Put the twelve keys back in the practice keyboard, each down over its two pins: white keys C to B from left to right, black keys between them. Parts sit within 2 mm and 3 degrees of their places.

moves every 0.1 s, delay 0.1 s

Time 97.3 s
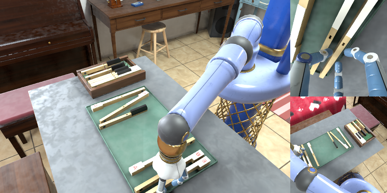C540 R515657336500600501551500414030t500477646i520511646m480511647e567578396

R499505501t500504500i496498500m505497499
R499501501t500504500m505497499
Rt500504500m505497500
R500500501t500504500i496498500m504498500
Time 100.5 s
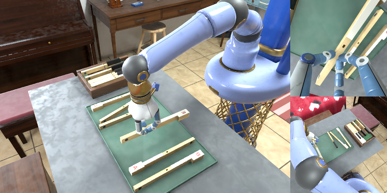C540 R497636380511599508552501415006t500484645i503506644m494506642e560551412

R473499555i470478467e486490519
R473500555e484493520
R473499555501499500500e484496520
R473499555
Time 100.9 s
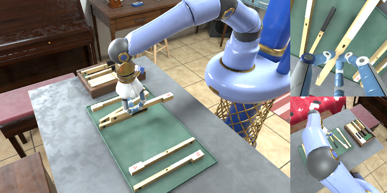C540 R486636405511599508553501415005t500484645i503506644m494506642e553547421

R473499555500499500500
R472499555
R473498554
R474499553e481508523
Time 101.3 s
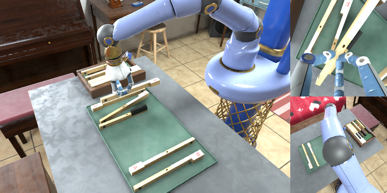C540 R474635429511599508554501416005t500484645i503506644m494506642e544548432

R474499554501499501500e481510523
R474500554e479513526
R474500554500499500500e479517530
R474500552
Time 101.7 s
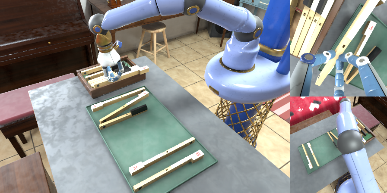C540 R463635453511599509555501417005t500484645i503506644m494506642e535554444

R476500547
R480502540500499501500
R483504531
R486505522
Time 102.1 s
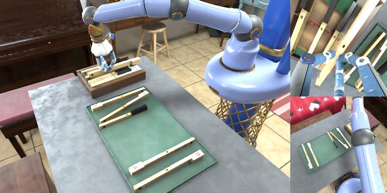C540 R454636471511599509556501417005t500484645i503506644m494506642e528565458

R490505514
R494505508
R497503503
hold
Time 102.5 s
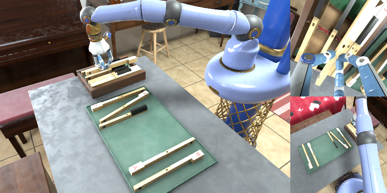C540 R451638475511599509556501417005t500484645i503506644m494506642e526572463

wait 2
R499502500
R499504500499499499500
R499505500
R500505500
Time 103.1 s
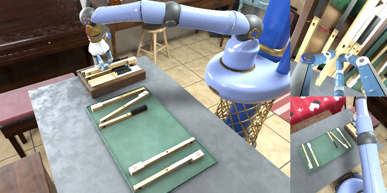C540 R451640476511599508557500418005t500484645i503506644m494506642e525575465

R500505500
R500506500
R500506500
R500505500
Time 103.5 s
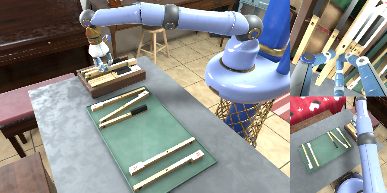C540 R451642476512599508557500418005t500484645i503506644m494506642e525576465

R500504500
R500503500499500501500
R501503500499500502500
R501503500499500502500
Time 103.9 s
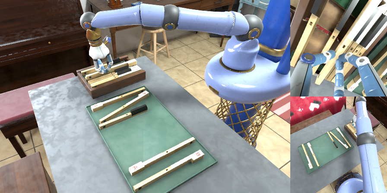C540 R451644476511599507557500418005t500484645i503507644m494506642e525573464

R500503501499500502500
R500503501499500502500
R500503500499501502500
R500503501
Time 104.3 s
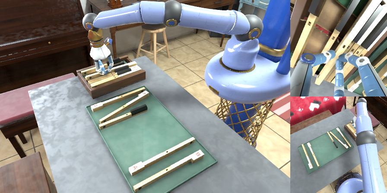C540 R451646476508600505557500418005t500484645i503507644m494506642e526570462

R501502501499500501500
R500501500
R500500500
hold
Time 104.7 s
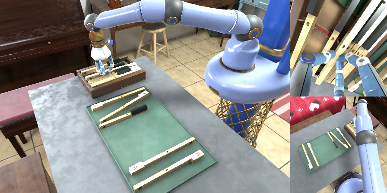C540 R451647476507600504556500417006t500484645i503507644m494507642e526569462

hold
Rt500518490i481486484m518488486
Rt500502499i498498499m502499499
Rt500499500i501500500m499500500
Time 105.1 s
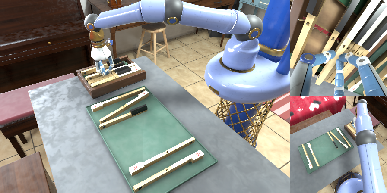C540 R451647476507600504556500417007t500483645i504507644m493507643e526569462

Rt500499500i501501500m499501500
Rt500499499i501500499m499500499
Rt500498499i502500499m499500499
Rt500496500i503501500m498501500
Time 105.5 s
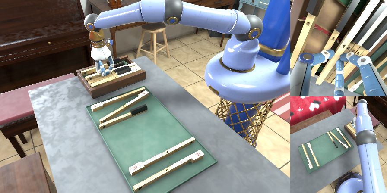C540 R451647476507600504556500417012t500481645i506509644m491508643e526569462

Rt500497500i503501500
Rt500500501m498501500
Rt500502500i503501500m498501501
R500497500t500500501i509503501m495501502
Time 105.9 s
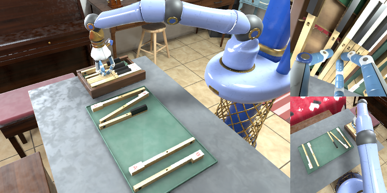C540 R451647476507600504556500417016t500479646i509510644m489510643e526569462

R501490499i510502502m493502503
R504484492t500498501m493501503
R510479478i505500501
R518482463m497501501e516470469
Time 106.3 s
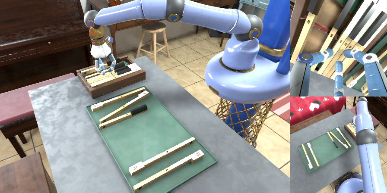C540 R453640471506600504556500417027t500478647i518511646m482511646e528563459

R525491450
R528499443500501500500
R529501442
R529501442499501500500
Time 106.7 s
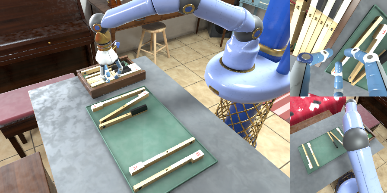C540 R464639447506600504556500417029t500477647i520511646m480512647e538551442

R529502442e525487468
R529502442499501501500
R529501441
R528500442
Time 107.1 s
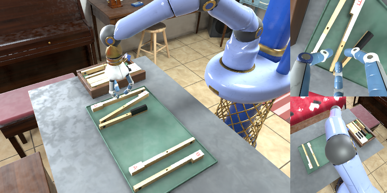C540 R476639421504600503554500416029t500477647i520511646m480512647e548545429

R528502442499501501500
R528502441e522501474
R529501441499501501500e521504474
R529502441e520506476
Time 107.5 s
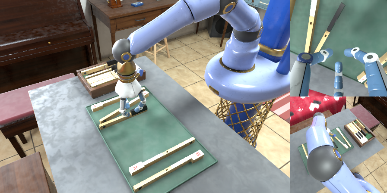C540 R488640395502600502553501415029t500477647i520511646m480512647e558545418

R529502442499501501500e517508478
R528502442e517511479
R529502441498501501500e517515477
R528506443
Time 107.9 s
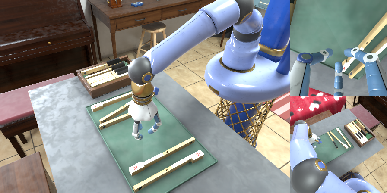C540 R501641369501600501552501415029t500477647i520511646m480512647e566550407

R526512448499501501500
R521516455
R517518465
R512516475
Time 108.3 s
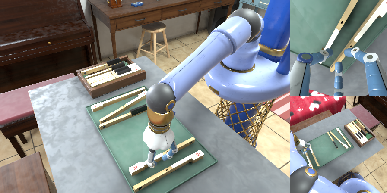C540 R510648349500600501551501414029t500477647i520511646m480512647e568561400

R507512484
R503507492
R501503497
hold
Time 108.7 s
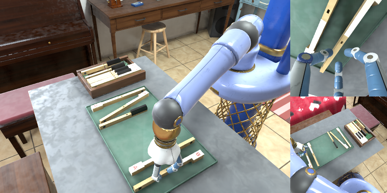C540 R512651344500600501551501414029t500477647i520511646m480512647e568566398

hold
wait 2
R498505501500502500500
R496511501500503500500
R496514500
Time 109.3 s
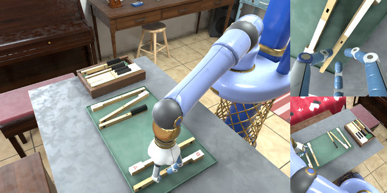C540 R511653344500600500550500413029t500477647i520511646m480512647e567568398

R498513500
R500511500
R500508500
R500504500
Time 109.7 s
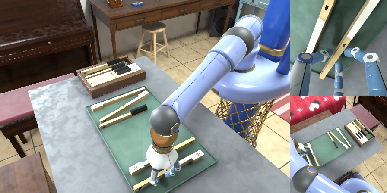C540 R511658344500600500549500413029t500477647i520511646m480512647e566571398

hold
hold
Rt500503500i498499500m502498500
Rt500505500i496498500m504497500
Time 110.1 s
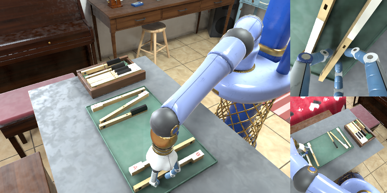C540 R511659344500600500549500413029t500478647i519511646m481511647e566571398

Rt500505500m504497500
Rt500505500i496498500m505497500
Rt500505500i496498500m505498500
Rt500500499i496498500m501500500
